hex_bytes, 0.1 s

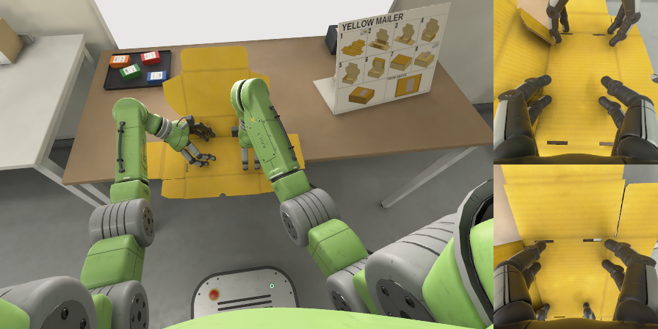R 10 669 429, 1 100 0, 7 0 -100, 88, tips 18 -52 146, 18 52 147, -18 52 147, -18 -67 143. L -127 663 445, 70 71 6, 8 0 -100, 75, tips 19 46 147, 18 -45 146, -18 -48 146, -18 47 146. Base. Camera 1432, 0 87 50, 100 0 0

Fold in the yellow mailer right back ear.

7D97EE8088008008003A98007E480180081A801800816801800800800800800800800800800674800800800800800800800800800800800800800800800
